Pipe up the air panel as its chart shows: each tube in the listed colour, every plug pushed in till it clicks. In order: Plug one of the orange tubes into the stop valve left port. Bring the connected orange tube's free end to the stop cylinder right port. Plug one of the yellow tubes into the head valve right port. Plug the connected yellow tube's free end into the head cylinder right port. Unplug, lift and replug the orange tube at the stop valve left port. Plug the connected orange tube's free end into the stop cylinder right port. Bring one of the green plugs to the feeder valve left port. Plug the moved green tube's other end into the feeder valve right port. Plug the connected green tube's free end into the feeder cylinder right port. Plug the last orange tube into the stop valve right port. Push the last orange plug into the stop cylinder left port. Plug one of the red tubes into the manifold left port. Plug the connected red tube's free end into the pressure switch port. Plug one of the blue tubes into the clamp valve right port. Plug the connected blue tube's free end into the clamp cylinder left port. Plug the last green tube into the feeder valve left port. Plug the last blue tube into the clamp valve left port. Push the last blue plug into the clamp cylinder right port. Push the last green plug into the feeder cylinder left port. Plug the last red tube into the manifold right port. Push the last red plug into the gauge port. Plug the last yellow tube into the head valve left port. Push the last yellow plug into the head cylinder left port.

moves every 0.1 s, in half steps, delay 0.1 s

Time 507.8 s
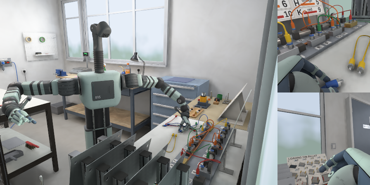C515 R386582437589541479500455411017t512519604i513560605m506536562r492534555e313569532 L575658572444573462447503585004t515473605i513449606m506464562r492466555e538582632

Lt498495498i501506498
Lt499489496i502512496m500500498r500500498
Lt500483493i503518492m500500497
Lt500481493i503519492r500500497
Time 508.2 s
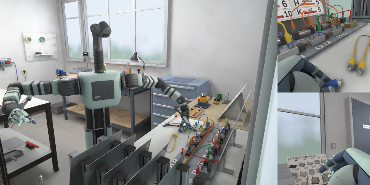C515 R386582437589541479500455411017t512519604i513560605m506536562r492534555e313569532 L575658572444573462447503585003t515472605i514450606m506464561r492466554e538582632

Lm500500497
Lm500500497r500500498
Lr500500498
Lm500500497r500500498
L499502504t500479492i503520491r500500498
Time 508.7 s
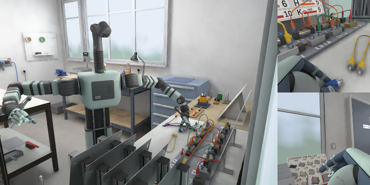C515 R386582437589541479500455411017t512519604i513560605m506536562r492534555e313569532 L575658572444573462447503585002t515472605i514451606m506463557r492466551e538582632

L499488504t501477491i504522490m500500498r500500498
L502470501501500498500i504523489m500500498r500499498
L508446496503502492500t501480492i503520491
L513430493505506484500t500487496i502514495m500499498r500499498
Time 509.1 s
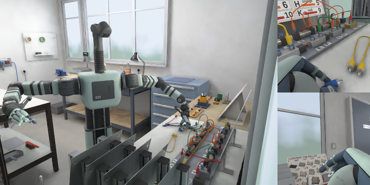C515 R387582437589541479500455411017t512519604i513560605m506536562r492534555e313569532 L575656572444574462447503585001t515471605i513451606m506463554r492466549e538580634

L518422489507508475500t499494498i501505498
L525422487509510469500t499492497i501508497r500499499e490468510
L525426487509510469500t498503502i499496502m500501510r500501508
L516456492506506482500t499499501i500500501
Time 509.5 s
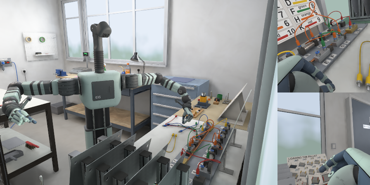C515 R386582437589541479500454411017t512519604i513560605m506536562r492534555e313569532 L580640570456584469452507588000t514466603i514457604m506462553r492465547e536572637

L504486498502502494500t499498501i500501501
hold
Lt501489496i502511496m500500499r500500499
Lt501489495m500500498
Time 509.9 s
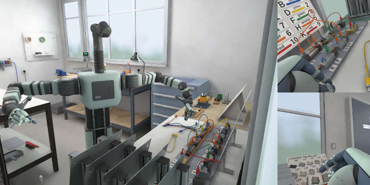C515 R387582437589541479500455411017t512519604i513560605m506536562r492534555e313569532 L582634569463589472455509589000t513466605i514456606m506464563r492466555e535570637

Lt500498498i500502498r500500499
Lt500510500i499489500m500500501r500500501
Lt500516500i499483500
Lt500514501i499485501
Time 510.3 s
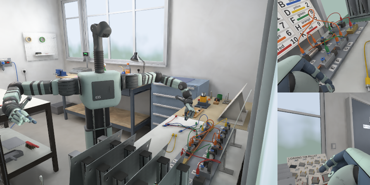C515 R387582437589541479500455411017t512519604i513560605m506536562r492534555e313569532 L582634569463589472455509589000t513467604i514455605m506464561r492466554e535570637

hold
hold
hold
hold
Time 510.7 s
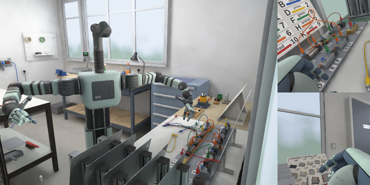C515 R387582437589541479500455411017t512519604i513560605m506536562r492534555e313569532 L582634569463589472455509589016t513481605i513441606m506464562r492466555e535570637

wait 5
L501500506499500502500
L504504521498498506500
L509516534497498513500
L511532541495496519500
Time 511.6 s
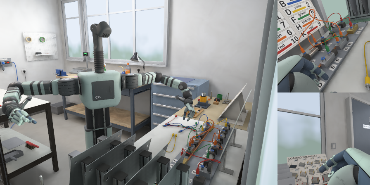C515 R387582437589541479500455411017t512519604i513560605m506536562r492534555e313569532 L582635571461588471454509589016t513481605i513441606m506464562r492466555e536570637

L511546538493496522500
L509556527493496522500
L506554515494496521500
L502544507495496516500
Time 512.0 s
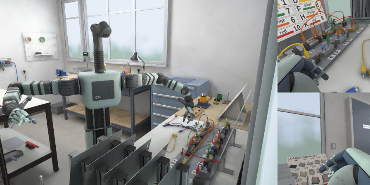C515 R387582437589541479500454411017t512519604i513560605m506536562r492534555e313569532 L584644578449579466451505587016t513481605i513441606m506464562r492466555e540573632

L499530504497498510500
L498514503
hold
hold
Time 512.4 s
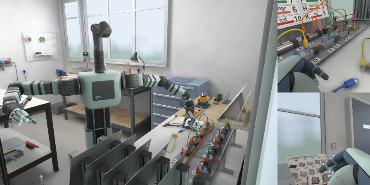C515 R387582437589541479500455411017t512519604i513560605m506536562r492534555e313569532 L585651579442573464449503586016t513481605i513441606m506464562r492466555e543578627

L479504484500496500500
L460510470500492500500
L457520470500490500500
L465528476500492500500
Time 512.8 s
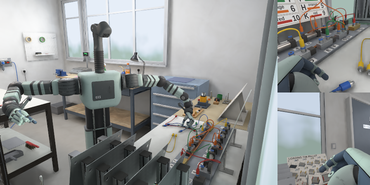C515 R387582437589541479500455411017t512519604i513560605m506536562r492534555e313569532 L579653575444573462446503584016t513481605i513441606m506464562r492466555e539580633

L479528484
L492520494500498500500
L498510499
hold
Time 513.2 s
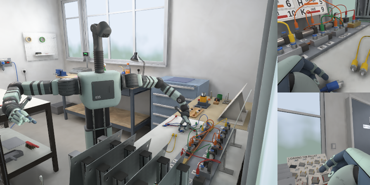C515 R387582437589541479500455411017t512519604i513560605m506536562r492534555e313569532 L576658572445573460444502583016t513481605i513441606m506464562r492466555e537582633

hold
hold
hold
L499502502
L497502500t499500499
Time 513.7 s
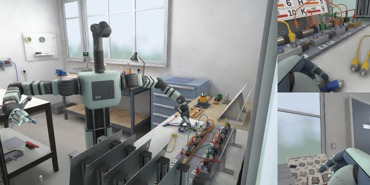C515 R387582437589541479500455411017t512519604i513560605m506536562r492534555e313569532 L576658572445573460444502583016t514481605i513441606m506464562r492466555e537582633

hold
Lt498501500
Lt498501500
hold
hold
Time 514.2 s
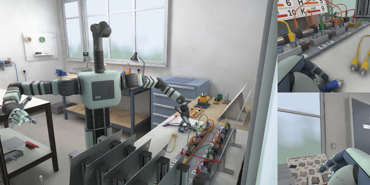C515 R387582437589541479500455411017t512519604i513560605m506536562r492534555e313569532 L576658572445573460444502583016t513481604i513441606m506464562r492466555e537582633

Lt498501500
Lt497501500
hold
hold
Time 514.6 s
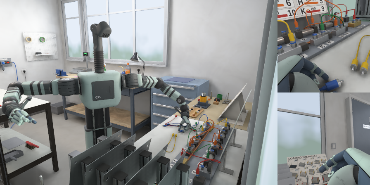C515 R386582437589541479500455411017t512519604i513560605m506536562r492534555e313569532 L576658572445573460444502583016t513481604i513441606m506464562r492466555e537582633

hold
L500506500t499499501i500504500
L501508498t500496501i500506500
Lt499496500i500507499
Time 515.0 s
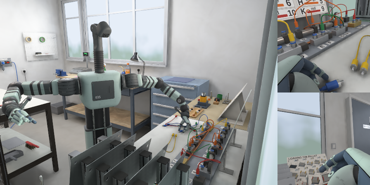C515 R386582437589541479500454411017t512519604i513560605m506536562r492534555e313569532 L576658572445573460444502583016t514481604i513441606m506464562r492466555e538583633

Lt498494500i500507500
Lt498494499i500507499
Li500506500
Lt498495500i501507500
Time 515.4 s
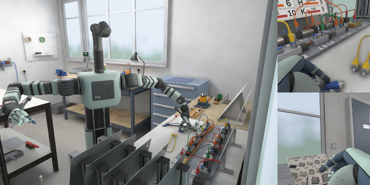C515 R386582437589541479500455411017t512519604i513560605m506536562r492534555e313569532 L576658571445573460444503583009t515477605i513447606m506464562r492466555e538583633

Lt498496500i500507500
Lt498498500i500507499
L498508503t499494498i501509496m500500499
Lt499488496i502515494m500500497r500500498
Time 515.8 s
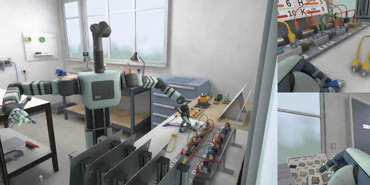C515 R386582437589541479500454411017t512519604i513560605m506536562r492534555e313569532 L576658571445573460444503583004t514474605i513450607m506464562r492466555e538583633

Lt500483493i503519491
Lm500500497r500500497
Lt499483494m500500497
Li500519492r500500498
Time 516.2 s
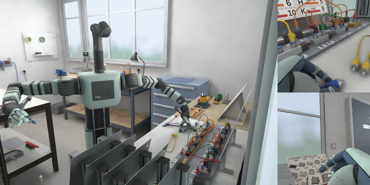C515 R386582437589541479500455411017t512519604i513560605m506536562r492534555e313569532 L576659572445573460444503583002t516473604i517452606m506464559r492466553e538583633

hold
Lm500500497r500500498
hold
hold
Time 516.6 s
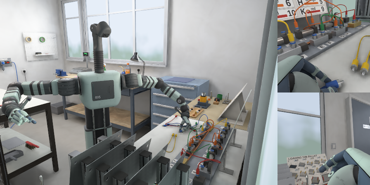C515 R386582437589541479500455411017t512519604i513560605m506536562r492534555e313569532 L576658571445573460444503583002t514473604i513453606m506463557r492466551e538583633

L500492503m500500498r500500498
L503474502501500498500
L508448496502502491500t501485495i503516493m500499498r500499498
L512430494505504484500t501491498i502511496e488470519
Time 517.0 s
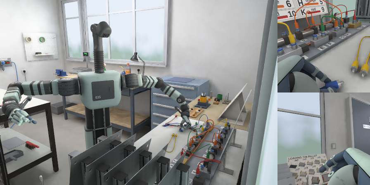C515 R387582437589541479500455411017t512519604i513560605m506536562r492534555e313569532 L576656572445573460444503583003t513473604i513453606m506463554r492466549e537581634

L517422491508508476500
L524422485510510470500t501489497i502512496r500499499
L528424483510510467500t501486496i502513495
L529424485510512467500t501488497i502511496
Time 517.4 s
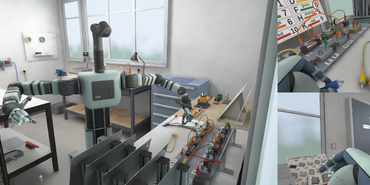C515 R386582437589541479500454411017t512519604i513560605m506536562r492534555e313569532 L582638569459586468450508586004t513474605i513453606m506462553r492465547e535572637

L531424486510512467500t501491498i502509497
L532426484511510466500
L537432481511510466500i501509497m500500501
L544438478510510467500
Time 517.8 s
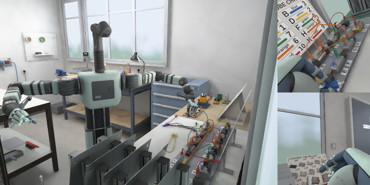C515 R387582437589541479500455411017t512519604i513560605m506536562r492534555e313569532 L588624567478595477458512590004t514474605i514453606m506462553r492464547e536567637

L553446477510510467500
L557454475511510466500
L561464473511510466500
L566472473511510466500
